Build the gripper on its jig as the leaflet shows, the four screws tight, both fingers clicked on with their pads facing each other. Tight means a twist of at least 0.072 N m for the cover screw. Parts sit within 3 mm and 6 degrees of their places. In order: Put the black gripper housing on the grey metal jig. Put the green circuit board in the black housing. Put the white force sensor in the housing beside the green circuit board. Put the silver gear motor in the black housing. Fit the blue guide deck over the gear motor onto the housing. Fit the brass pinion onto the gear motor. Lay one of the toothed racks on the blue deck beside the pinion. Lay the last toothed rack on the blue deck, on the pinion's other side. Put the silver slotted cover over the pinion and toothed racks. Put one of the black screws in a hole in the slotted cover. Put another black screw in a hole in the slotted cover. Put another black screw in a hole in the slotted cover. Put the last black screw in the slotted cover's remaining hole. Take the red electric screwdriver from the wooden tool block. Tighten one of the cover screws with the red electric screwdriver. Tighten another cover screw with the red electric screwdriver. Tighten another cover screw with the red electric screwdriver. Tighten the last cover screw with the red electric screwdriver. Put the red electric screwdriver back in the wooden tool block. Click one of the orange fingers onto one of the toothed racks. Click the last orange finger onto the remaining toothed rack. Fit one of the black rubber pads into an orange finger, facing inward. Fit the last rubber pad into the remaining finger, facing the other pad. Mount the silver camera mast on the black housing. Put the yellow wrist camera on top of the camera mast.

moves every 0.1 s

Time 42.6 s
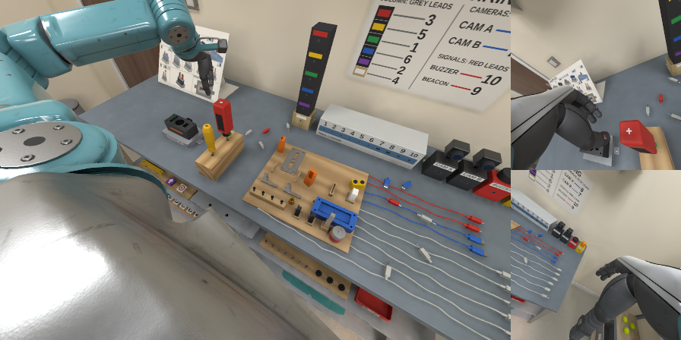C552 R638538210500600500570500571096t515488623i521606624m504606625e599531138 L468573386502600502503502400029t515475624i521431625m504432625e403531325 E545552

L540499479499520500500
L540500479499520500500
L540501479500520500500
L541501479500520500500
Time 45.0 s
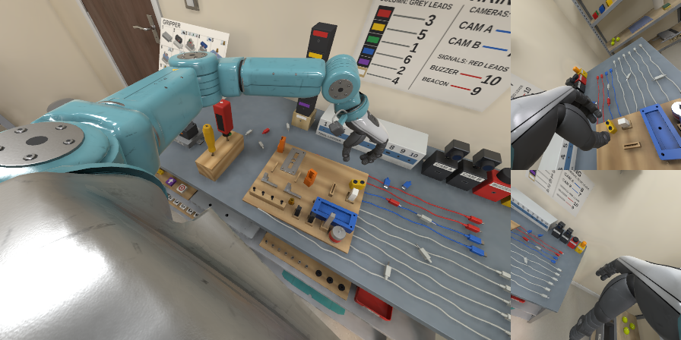C552 R638538210500600500570500571096t515488623i521606624m504606625e599531138 L568595334500600499401500515029t515475624i521431625m504432625e473549347 E545552

L524534488501519500500
L518537490501519499500
L512535493500517499500
L508530496500513499500
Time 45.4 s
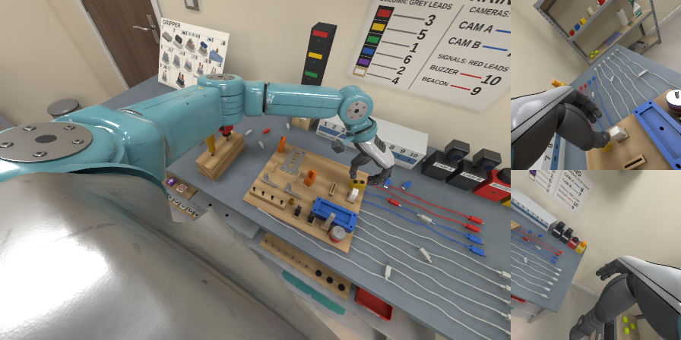C552 R638538210500600500570500571096t515488623i521606624m504606625e599531138 L576610330500600499409500541029t515475624i521431625m504432625e484557342 E545552

L505523498501509500500
L502516499501505500500e507504496
L501510500500503500500
L500505500
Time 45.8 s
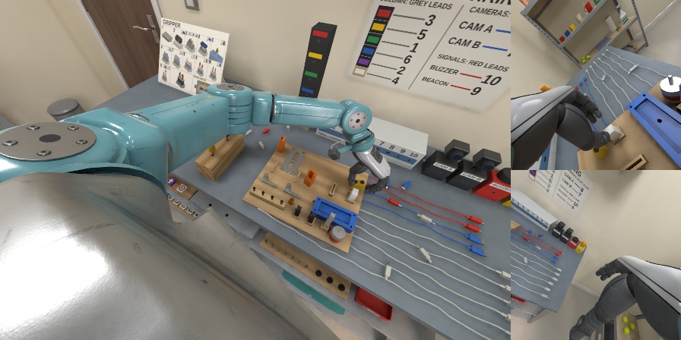C552 R638538210500600500570500571096t515488623i521606624m504606625e599531138 L577617329500600500413500549029t515475624i521431625m504432625e487560340 E545552

L500502499500500500500
hold
L500500500
hold
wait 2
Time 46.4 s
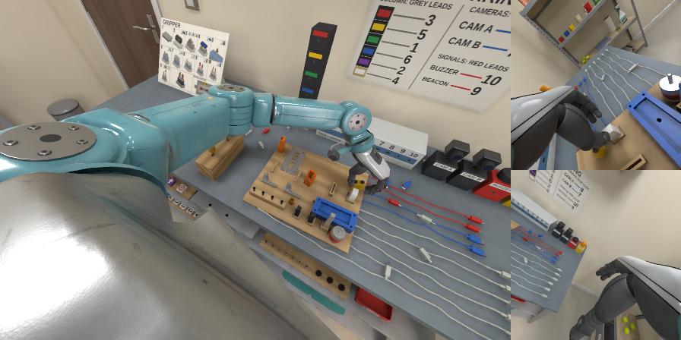C552 R638538210500600500570500571096t515488623i521606624m504606625e599531138 L577618329500600500413500549029t515475624i521431625m504432625e487560340 E545552

L500506500
L500512501
L500515501
L500514501500501500500
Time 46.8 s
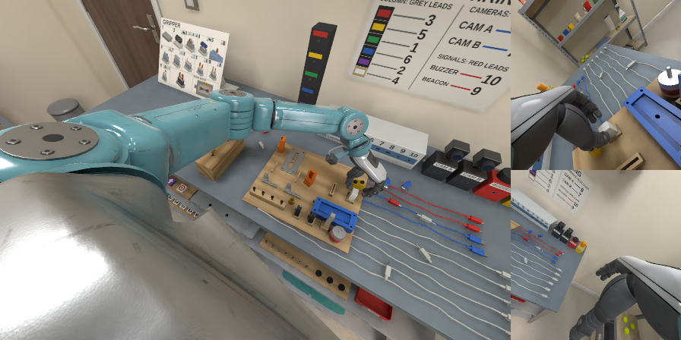C552 R638538210500600500570500571096t515488623i521606624m504606625e599531138 L577622329500600500413500549029t515475624i521431625m504432625e488562339 E545552

L500513500
L500510500
hold
hold
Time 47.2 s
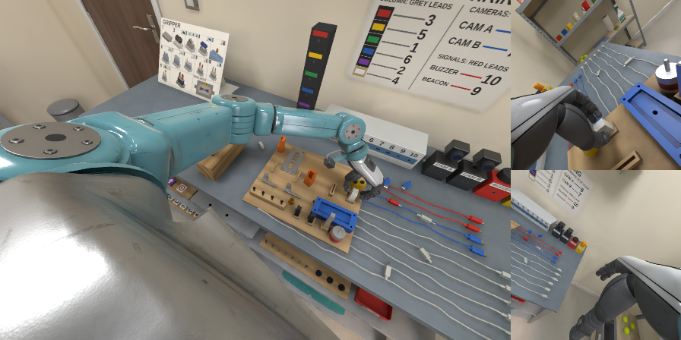C552 R638538210500600500570500571096t515488623i521606624m504606625e599531138 L577626329500600500413500550029t515475624i521431625m504432625e488564337 E545552

hold
Lt500496500i500504500m500505500
hold
Lt500496500i500505500m500505500
Lt500496500i500505500m500505500
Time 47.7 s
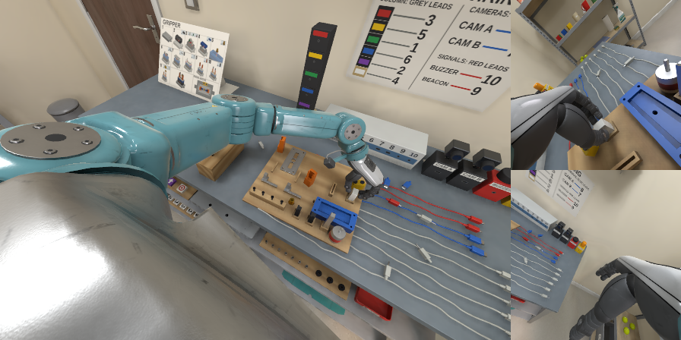C552 R638538210500600500570500571096t515488623i521606624m504606625e599531138 L577626329500600500413500550021t516472624i521435625m504436625e488564337 E545552

Lt499496500i500505500m500505500
Li500505500m500505500
Lt500496500i500505500m500505500
Lt500501500i500505500m499500500
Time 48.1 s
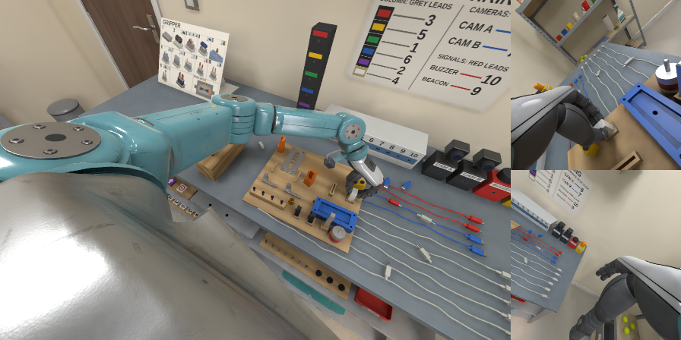C552 R638538210500600500570500571096t515488623i521606624m504606625e599531138 L577626329500600500413500550013t515469625i521440626m504441626e488564337 E545552

Lt500497499i500502499m500501499
L500501500t501491497i500504498m500502498
Lt501485496i499506497m500504498
hold
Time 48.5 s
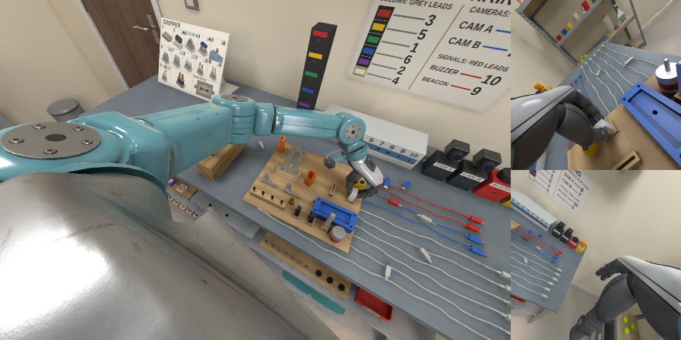C552 R638538210500600500570500571096t515488623i521606624m504606625e599531138 L577626329500600500413500550012t515467624i521441625m504441625e488564337 E545552

L500499500m500505498
L500497500i500508497
L500493500
L500489500
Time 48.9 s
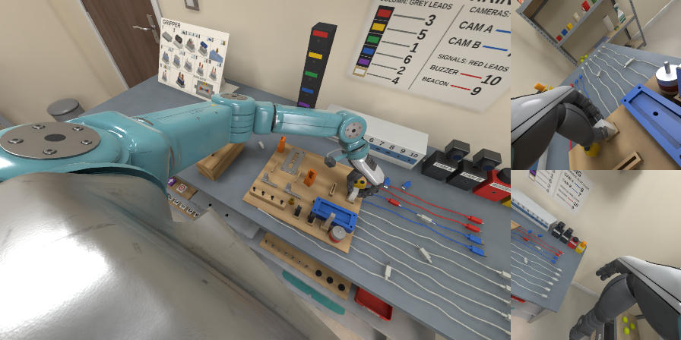C552 R638538210500600500570500571096t515488623i521606624m504606625e599531138 L577624329500600500413500550011t515467624i521441625m504441625e488564338 E545552

L500484500
L499478501
L497470502500496500500
L495463503500489500500e486479513
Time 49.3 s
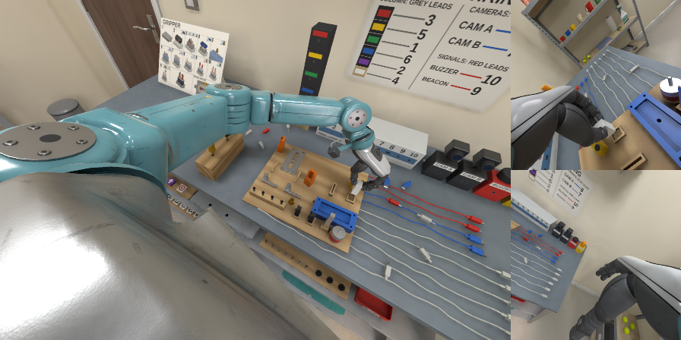C552 R638538210500600500570500571096t515488623i521606624m504606625e599531138 L576613330500600500411500546011t515467624i521441625m504441625e486560340 E545552

L492458504500483500500e481475515
L487457506500481500500e478476514
L482459509500481500500e475478513
L478462512499480500500e473479511
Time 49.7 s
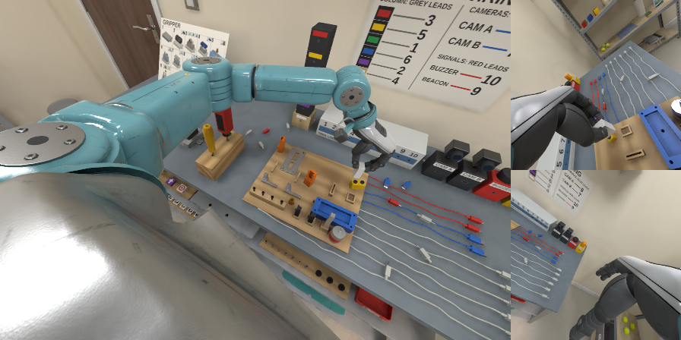C552 R638538210500600500570500571096t515488623i521606624m504606625e599531138 L570596333500600500402500520011t515467624i521441625m504441625e477549346 E545552

L475465513499480500500
L472467514499480500500
L469471516500481500500
L467475518500481500500
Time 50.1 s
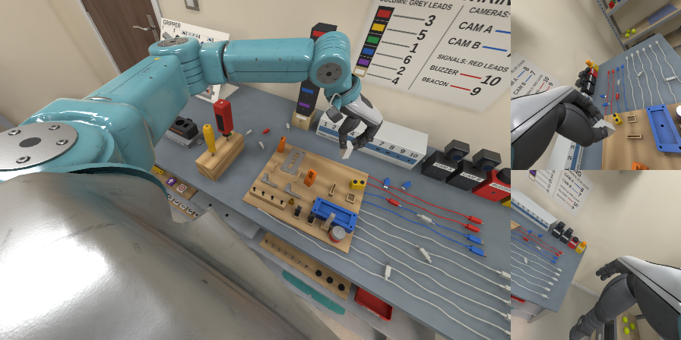C552 R638539210500600500570500571096t515488623i521606624m504606625e599531138 L558583339501600500400501491011t515467624i521441625m504441625e464543349 E545552

L465477518500480500500
L463480518500480501500
L463482519500481501500
L462484520499481500500
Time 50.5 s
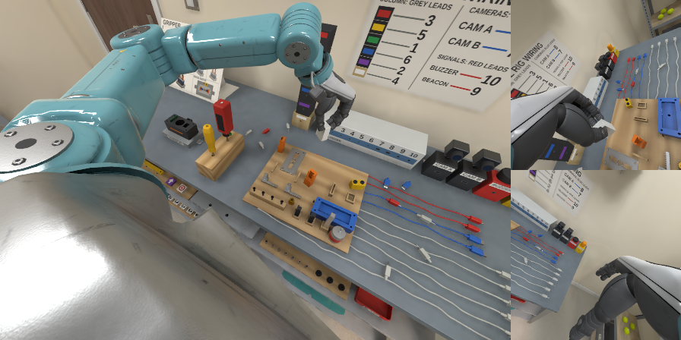C552 R638539210500600500570500571096t515488623i521606624m504606625e599531138 L542574347501600500407501463011t515467624i521441625m504441625e449538349 E545552

L462486520500481500500
L461488520500480500500
L461490520500480501500
L460491521500481501500
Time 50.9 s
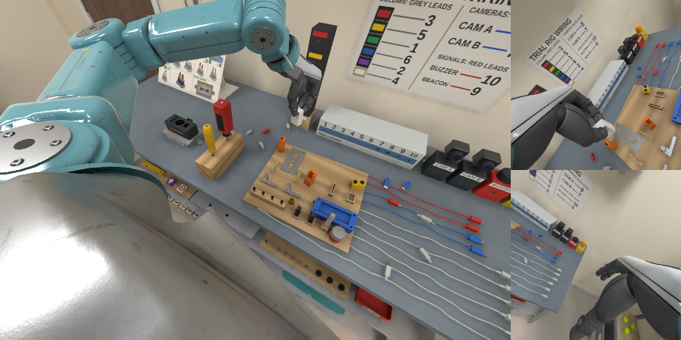C552 R638539210500600500570500571096t515488623i521606624m504606625e599531138 L525569356501600501422501438011t515467624i521441625m504441625e435536346 E545552

L460492521500481500500
L460493521500480500500
L460494521500480501500
L460495521500481501500
